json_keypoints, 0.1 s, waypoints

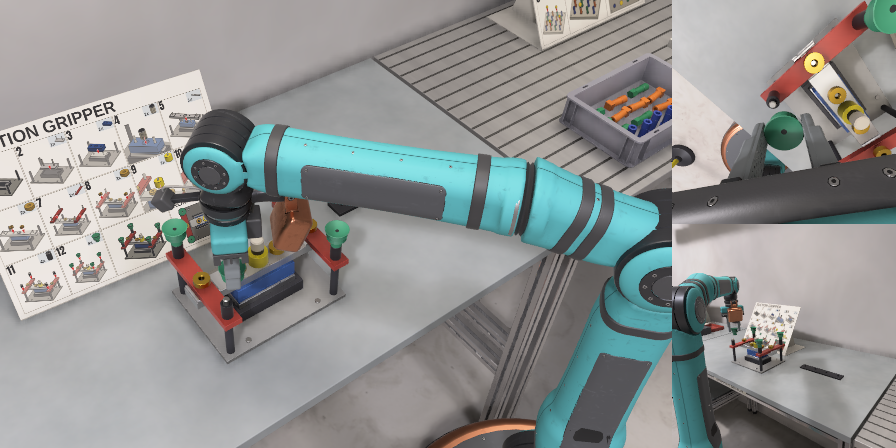R 472 352 191, 0 -1 -100, 88 -47 0, 38. Base. Camera -172 696 1031, 54 -45 -72, -60 -80 4
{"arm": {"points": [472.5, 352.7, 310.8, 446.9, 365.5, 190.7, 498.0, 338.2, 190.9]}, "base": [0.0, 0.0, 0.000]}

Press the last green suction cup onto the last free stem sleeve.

{"arm": {"points": [467.9, 368.5, 304.5, 448.5, 378.8, 184.5, 486.4, 358.6, 184.4]}}
